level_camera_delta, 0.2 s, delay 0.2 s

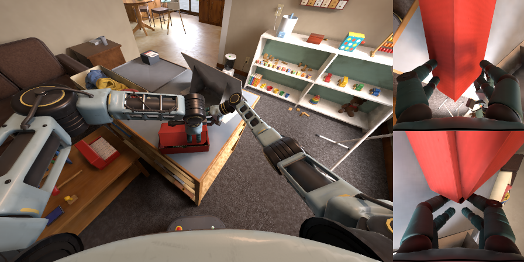R 30 550 495, -74 67 9, -66 -75 8, 12, tips 18 -14 132, 19 14 131, -19 14 131, -19 -14 131. L -15 466 354, -3 93 35, -8 -35 93, 75, tips 18 45 131, 19 -46 131, -19 -46 131, -19 45 131. Base. Head -3 53. Camera 1417, 0 80 60, 100 0 0

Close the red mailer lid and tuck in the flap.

R500500500500500500499t500500499i500500500m500500500r500500500 L499501510500500500497t500500500i500503500m500505500r500499500 B500500500
